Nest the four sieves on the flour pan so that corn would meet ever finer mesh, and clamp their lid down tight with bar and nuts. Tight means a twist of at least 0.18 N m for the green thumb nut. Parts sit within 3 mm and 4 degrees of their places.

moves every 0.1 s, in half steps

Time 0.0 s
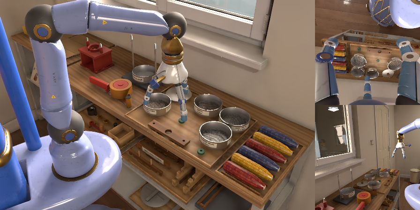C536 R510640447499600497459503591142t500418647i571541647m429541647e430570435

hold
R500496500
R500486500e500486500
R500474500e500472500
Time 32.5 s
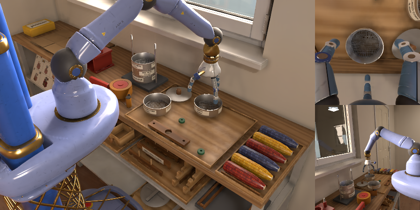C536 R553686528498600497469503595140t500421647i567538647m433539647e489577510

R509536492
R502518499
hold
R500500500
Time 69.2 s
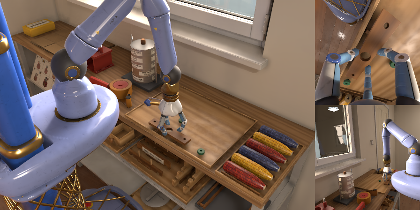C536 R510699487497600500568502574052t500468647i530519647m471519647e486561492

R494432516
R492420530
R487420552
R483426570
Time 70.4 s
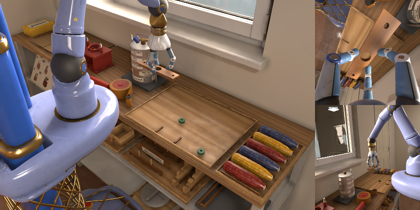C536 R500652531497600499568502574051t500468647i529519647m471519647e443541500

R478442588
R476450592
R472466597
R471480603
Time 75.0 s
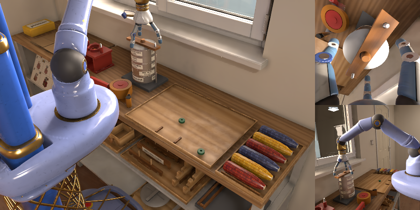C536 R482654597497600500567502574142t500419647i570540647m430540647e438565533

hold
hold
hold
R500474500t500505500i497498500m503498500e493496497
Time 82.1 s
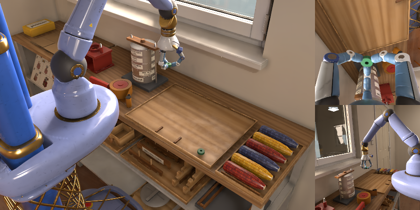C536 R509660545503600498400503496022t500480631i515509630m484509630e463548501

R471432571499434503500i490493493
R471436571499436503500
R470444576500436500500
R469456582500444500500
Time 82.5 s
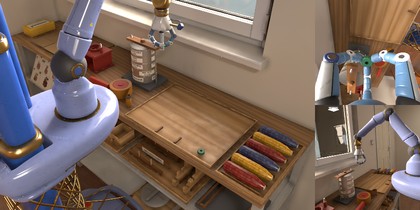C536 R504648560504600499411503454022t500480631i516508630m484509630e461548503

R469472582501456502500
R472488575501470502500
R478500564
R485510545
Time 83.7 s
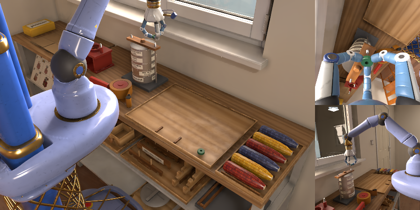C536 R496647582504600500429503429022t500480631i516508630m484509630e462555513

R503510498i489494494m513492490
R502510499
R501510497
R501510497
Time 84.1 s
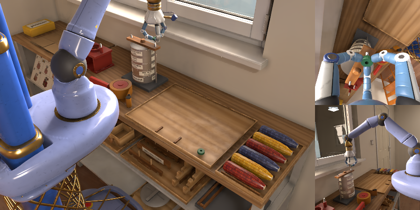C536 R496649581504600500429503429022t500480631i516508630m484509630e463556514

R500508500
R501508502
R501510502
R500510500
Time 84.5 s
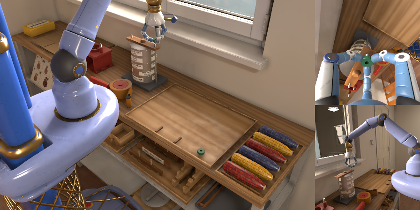C536 R496651581504600500429503429022t500480631i516509630m484508630e464557514

R500510500
R500512500
R500512500
R500498500
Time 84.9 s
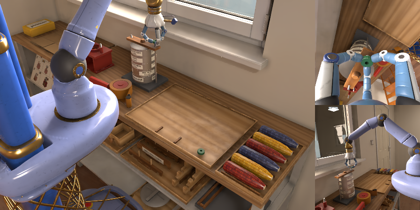C536 R496653582504600501429503429022t500480630i516508630m484508629e464557515

R500498500
hold
hold
hold
hold
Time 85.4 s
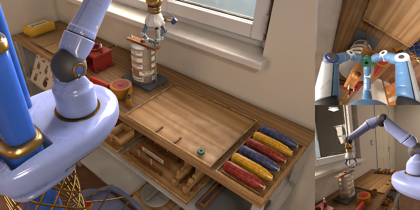C536 R496653582504600500429503429022t500480631i516509630m484508630e464557515

hold
R498502501
R498504501
R500504500
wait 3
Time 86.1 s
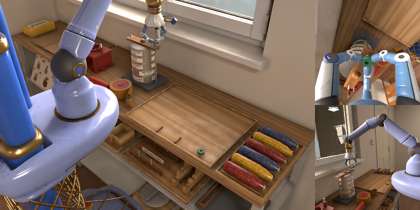C536 R496653582504600501429503429022t500480630i516509630m484508630e464557515

R500500500
hold
R502500499i489493492m513493490
R499498498
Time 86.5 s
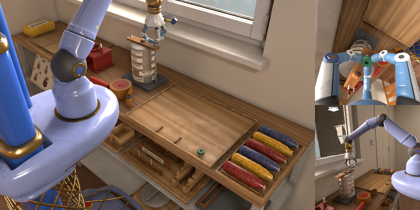C536 R496653582504600500429503429022t500480631i516508630m484508630e464557515

R499500498
R499502498
R500504500
R500504500
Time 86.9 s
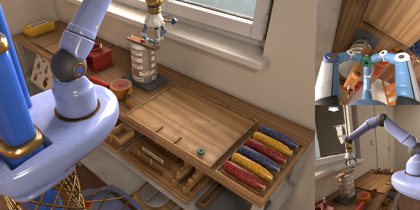C536 R496653581504600500429503429022t500480631i516508630m484508630e464557515

hold
R501506497
hold
R502506499
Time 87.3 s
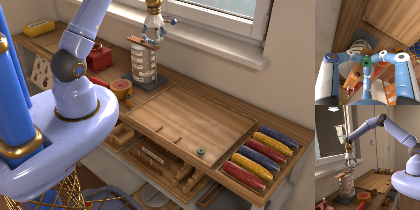C536 R496654581504600500429503429022t500480631i515508629m483508630e464557515

Rt500509495i489493493m515493489
R502502499
R502502499
R502504499
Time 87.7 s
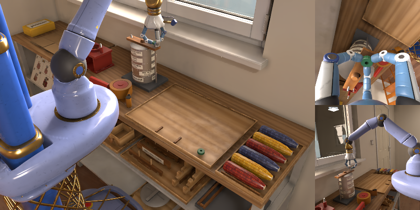C536 R496654582504600500429503429022t500480631i516508630m484508630e464557515

R500504500
R500504500
hold
R502504499
hold
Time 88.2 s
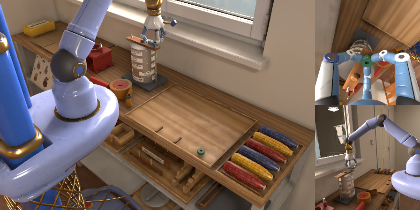C536 R496655582504600501429503430022t500480630i516508630m484508629e464558515

R500506500501500502500i488493492m514493491
hold
R500506500501500502500
Ri487492491m514492490
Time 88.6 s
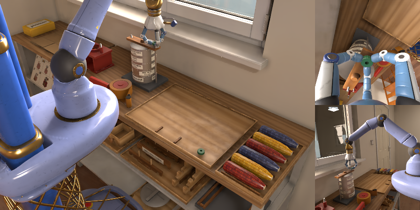C536 R496655582503600501429503430022t500480630i516508630m484508629e465558515

R500504500501500502500
hold
R500500500
hold
hold
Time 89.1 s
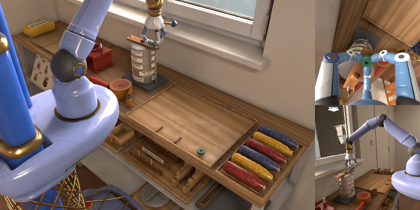C536 R496655582502600502429503430022t500480630i516508630m484508630e465557514

hold
hold
R501500502499516498500
R501502502500534500500
R501502502500552500500
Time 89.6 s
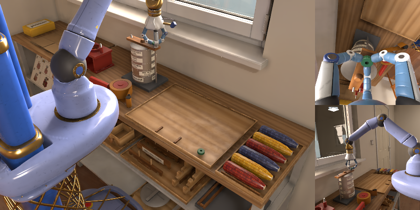C536 R496655582502600502418503443022t500480630i516508630m484509630e464557515

R500500500498568501500
R500500500498590501500
R500500500498606501500i488493492m514493491
R500500500498614501500
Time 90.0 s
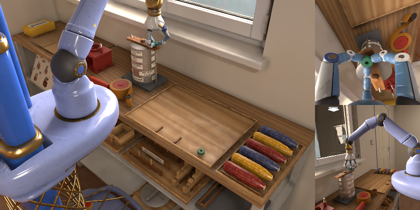C536 R495655582502600500401502512022t500480630i516508630m484509630e460557517

R500500500499616503500
R502500499499616503500e474502518
R501500497497614502500
R499500498497614502500
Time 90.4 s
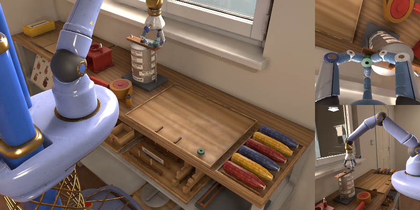C536 R495655582499600498446501584022t500480630i516508630m484509630e455557521

R501500497499616503500
R501500497498616501500
R498500497498614501500
R498500497499614503500
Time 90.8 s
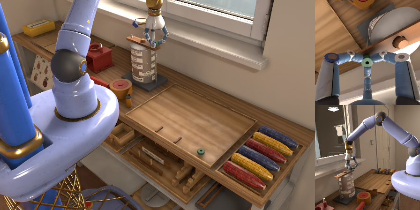C536 R495655583497600500532501595022t500481630i516509631m484510630e450558524

R496500498499616503500t500507496i487493490m513491490e474510518
R496500498499616503500e470510520
R496500498499616503500
R496500498499614503500
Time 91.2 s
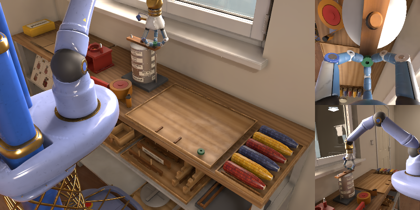C536 R496655583496600502594503535022t500480631i516509631m484509630e444560527

R497500499499614503500
R497498499499614503500
R496498501498616501500
R496498501498616501500
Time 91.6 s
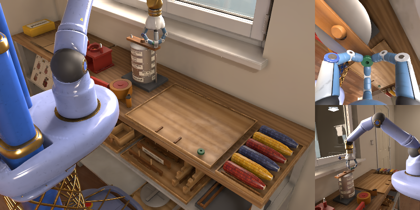C536 R496655582498600504586504449022t500480631i516509631m484509630e440563531

R496498501501614502500e472518519
R496498501501614502500
R496498501498614501500
R498498501498616501500
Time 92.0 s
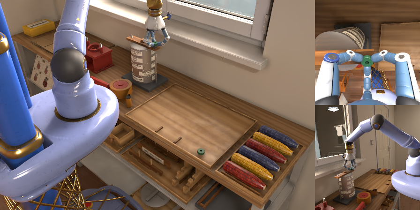C536 R496655582500600504515504401022t500480631i516509630m484509630e434567535

R498498501498614501500
R498498501498616501500
R498498501498606501500e480524516
R498498501500566500500
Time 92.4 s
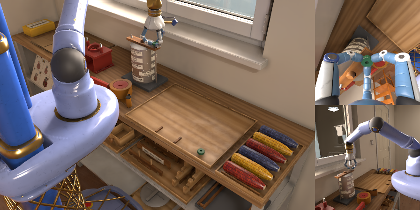C536 R496655582502600502439503421022t500480631i516508630m484509630e430572538

hold
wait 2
R500500500500500500500
hold
hold
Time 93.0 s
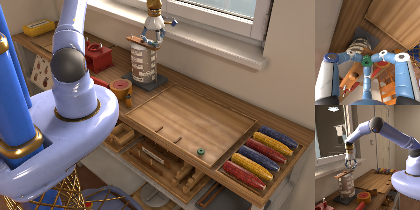C536 R496655582502600503435503424022t500480631i516508630m484508630e429572539

hold
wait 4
R501498502500496500500t500506497i491495494m510495494
R501496502500490500500t500502499i497498498m503498498
R501496502500482500500t500499500i501500500m499500500
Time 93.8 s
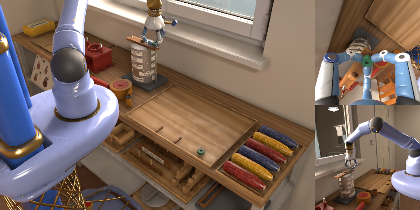C536 R496655582502600503438503421022t500480631i516509630m484509630e430572539

R499498503500470500500t500498500i501500500m499501500
R499498503499452498500t500498500i501500500m499501500
R500498500501436497500t500497500i501500500m498501500
R500500500502414499500t500494500i505502499m495503500
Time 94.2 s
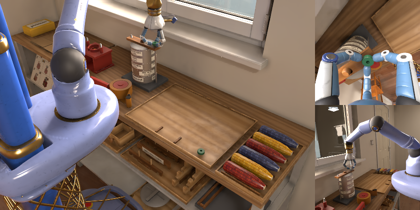C536 R496655582502600503469504405028t500477631i518511631m482510631e431570537

R500500500502394499500t500495501i507502500m495504501
R500500500502386499500i507503501m495503501e518484488
R500498500502386499500i503502501m497502501
R500498500501386497500t500499501i501501501m498501501
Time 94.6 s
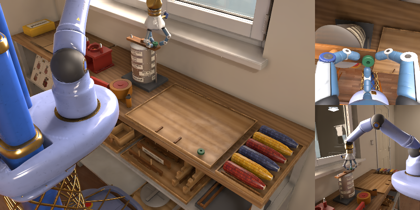C536 R496655583499600505551505414040t500472632i525514632m476513631e436566534

R500498500501386497500m499501501
R499500498502386499500
R502500499502386499500
R502498499502384499500
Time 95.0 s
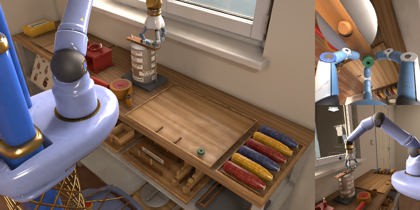C536 R496655583497600504597504474041t500471633i525514632m476514632e441562530

R500498500502384499500e520490486
R500498500501386497500
R500498500499386498500
R502498499500386500500
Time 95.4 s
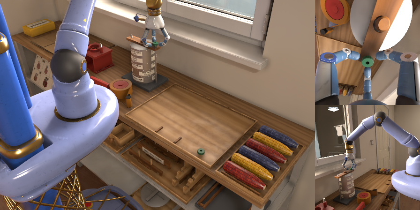C536 R495654583496600501573502568041t500471633i525514632m476514632e446559526

R500498500502386499500
R500500500502386499500
R500500500502384499500
R500500500502386499500
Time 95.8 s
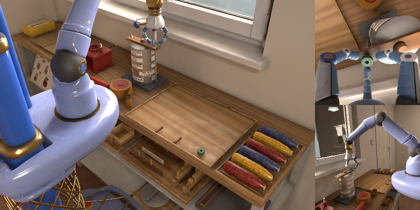C536 R495654583497600499505501600041t500471633i525514632m476514632e452558522

R499498498501386497500e516496489
R500498500501386497500e516498489
R500500500502384499500e523500487
R502500499502386499500e524498486
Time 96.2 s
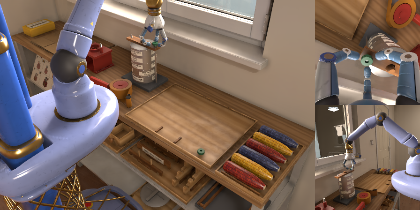C536 R495654582500600499418501558041t500471633i525514632m476514632e456557519

R500498500501386497500e523498487
R500498500501384497500e523500487
R500500500502386499500e523502487
R500500500502386499500
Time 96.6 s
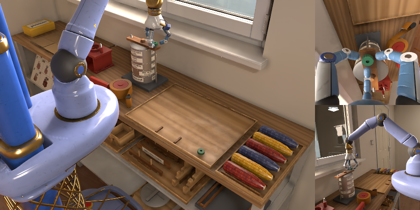C536 R496654582502600500401502484041t500471633i525514632m476514632e461557516

R500500500502394499500
R500500500500434500500
R500500500500478500500
hold
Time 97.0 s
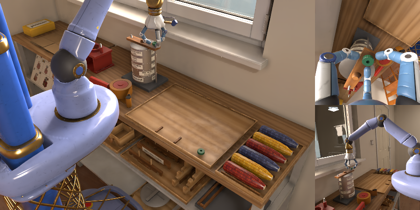C536 R496654582502600502430503429041t500471633i525514632m476514632e465558515

R499500498
Rt500503500i498499500m502499500
R500500500500504500500t500509500i493496500m507496500
R500500500500510500500t500512500i490494500m510494500
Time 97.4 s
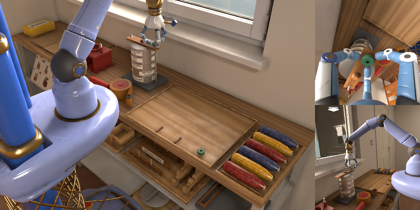C536 R496654582502600502429503430039t500473633i524514632m476513632e465558515

R499500498500520500500t500510500i490494500m510494500
R499500498500530500500t500503500i493496500
R499500498498546501500t500501496i495497495m505497495
R500502500498564501500t500506493i488494490m511494490
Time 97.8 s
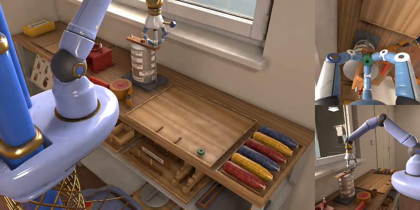C536 R496654582502600501414502449024t500479634i518509634m484509633e463557515

R500502500498586501500t500511490i484492486m515491486
R501498497498606501500t500510493i484493489m514492489
R501498497498614501500i485493490m513492490
R499496498498614501500i485494490
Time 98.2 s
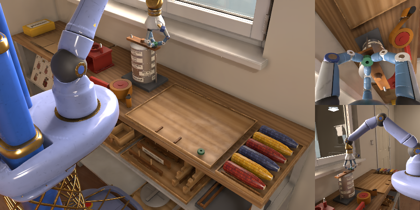C536 R495655582501600499403501523022t500480631i517508631m484509631e459557518

R499498498498614501500e470498516
R498498497498616501500m513491490e470500516
R498498497498616501500e473502514
R499498498498614501500e474504515
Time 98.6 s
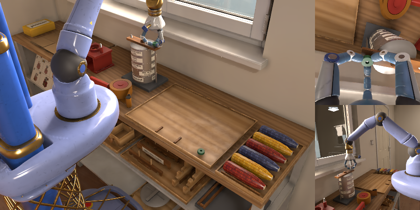C536 R495655582499600499457501590022t500480631i517508631m484509631e453557521

R499498498498614501500e475504517
R497498499499616503500e477504516
R496498498499616503500e476506514
R497498499499614503500
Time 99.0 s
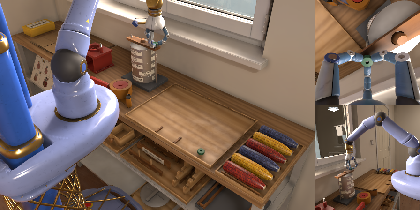C536 R496655583497600500542501591022t500480631i517508631m484509631e448559525

R497498499499614503500
R497498499499614503500
R497498499498614504500
R497498502499616503500
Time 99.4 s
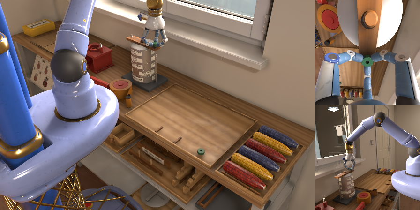C536 R496655583496600503597503525022t500480631i517508631m484509631e444561528

R498498501498616501500e470516520
R498500501498614501500t500509494m512490490
R497500502499614503500
R498498501501616502500
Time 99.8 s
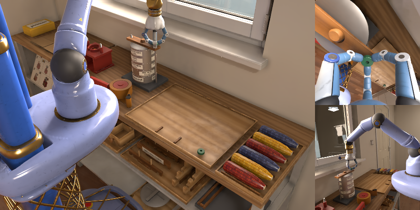C536 R496655582498600504580504440022t500480631i517508631m484509631e438564532

R498498501498616501500
R498498501498614501500
R498498501501614502500e475522517
R498498501501614502500e475524520
